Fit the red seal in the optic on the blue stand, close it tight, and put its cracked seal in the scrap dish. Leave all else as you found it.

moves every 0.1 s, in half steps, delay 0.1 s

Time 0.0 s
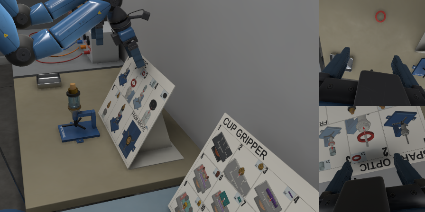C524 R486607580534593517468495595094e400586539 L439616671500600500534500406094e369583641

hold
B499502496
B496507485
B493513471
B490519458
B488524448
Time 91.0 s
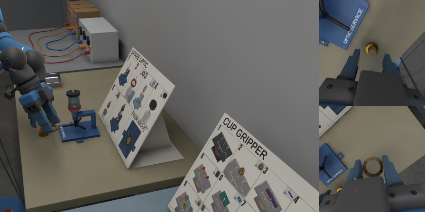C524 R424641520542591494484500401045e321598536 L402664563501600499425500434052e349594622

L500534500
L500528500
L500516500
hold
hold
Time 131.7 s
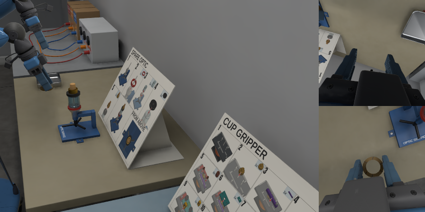C524 R400641603541591509521500402045e299599580 L385619657540591488474524594064e292598684

hold
hold
hold
hold
hold
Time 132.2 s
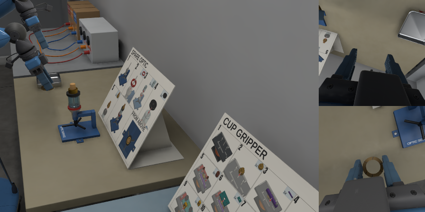C524 R401642603541591510522500402045e299599581 L386619657540591489473523594064e292598684

R482500532500492500500 L498492530500494500500
R471508558499484502500 L505486555500486500500
R467512574499478502500 L511482571500480500500
R463514587500474503500 L512480583500476500500
R458514590500472503500 L512480587502476501500
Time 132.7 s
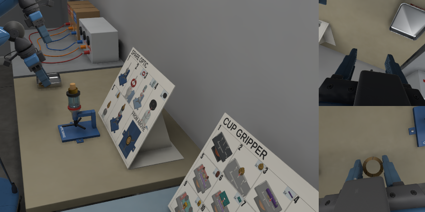C524 R394644620538591515537500407045e298599580 L387615673541591494460524589064e292598686

R457514592500472503500 L510480586502478501500
R456514594502472501500 L508482572500480500500
R456512594502472501500 L505486552501486498500
R456512594502472501500 L503492527501492498500
R457514592503472500500
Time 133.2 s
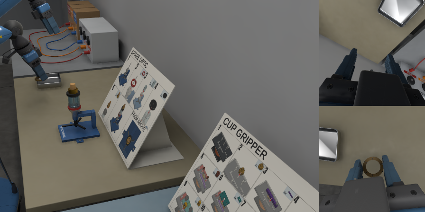C524 R382648646532592524560500420045e301599581 L389611689542591500447524582064e295598688

R457514592503472500500
R457512592503472500500 L498500499
R457512592504472498500
R459512591504472498500
R466510576504476498500
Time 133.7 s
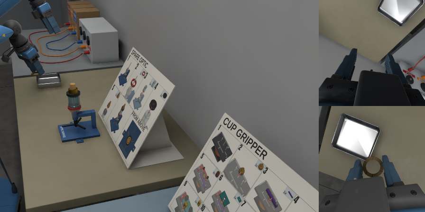C524 R370652671526591534579500439045e307598587 L389611689542591501447524581064e295598688

R473506555503484500500
R486502530501492498500
R496500509
hold
hold
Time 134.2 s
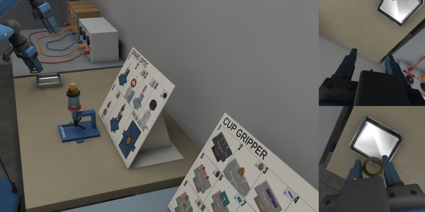C524 R366652679524590536583500445045e308598591 L389611689542591501447524581064e295598688

hold
hold
R503500500 L503500500
R504500498
hold
hold
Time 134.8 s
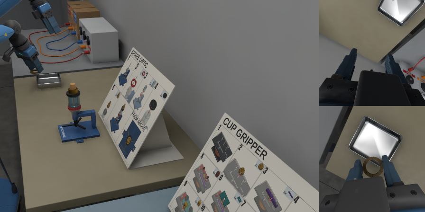C524 R367653679524590536583500445045e308598591 L390612689542591501447524581064e296598688

hold
R516510516
R532520535499502502500
R542528545 L502500501
R544536546500504500500
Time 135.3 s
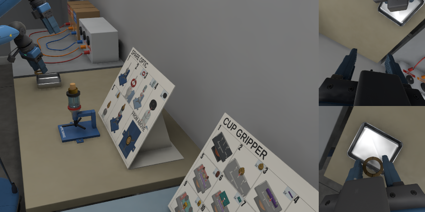C524 R373657685524590536583500444045e314597598 L389611689542591501447524581064e296598688

R531546532
R514552512
R502544501
R498530499502500501511
R498514499
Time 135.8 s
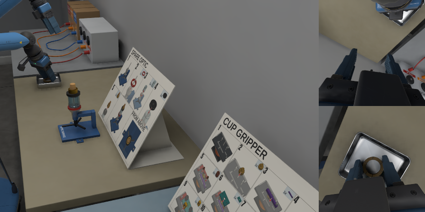C524 R377669689524590536582500443045e319594605 L390611689542591501447524581064e296598688

hold
hold
hold
hold
hold
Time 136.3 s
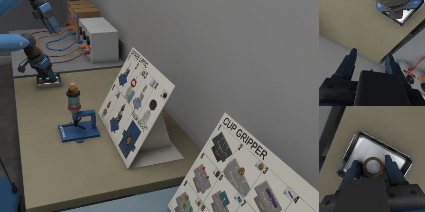C524 R377669689524590536582501443056e319594605 L390612689542591501447524581064e296598688

hold
hold
R500476500
R500452497500500500524
R499438484500502500500
R496436468498504499500
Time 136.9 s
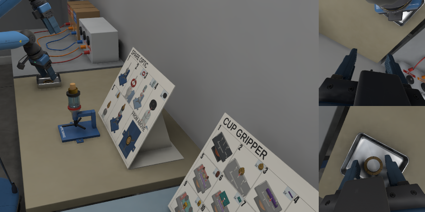C524 R377662688524590536582501443056e317595602 L390612689542591501447524581064e296598688

R491446447497506500500
R489456433499506502500
R490468439499506502500
R492480455499506502500
R496490478
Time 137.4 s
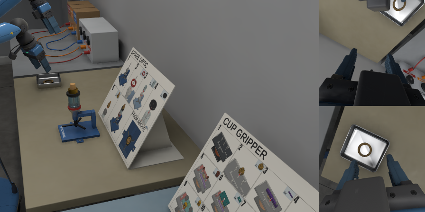C524 R375649674526591534579501438078e310598591 L390611689542591501447524581064e296598688

hold
R500500500
hold
hold
hold
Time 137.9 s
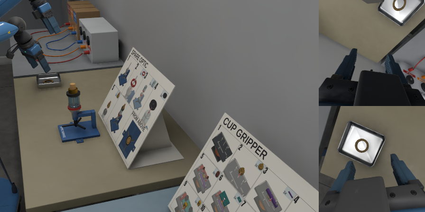C524 R374649672525591533578501438080e309598590 L390612689542591501447524581064e296598688

hold
hold
hold
hold
hold
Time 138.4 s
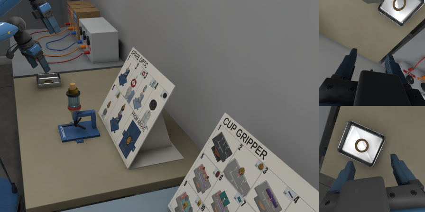C524 R374649672525591533578501438080e309598590 L390612689542591501447524581064e296598688

hold
hold
hold
hold
hold
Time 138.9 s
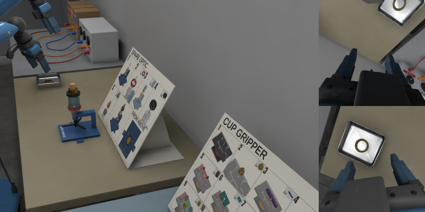C524 R374649672526591533578501438080e309598590 L390611689542591501447524581064e296598688

done
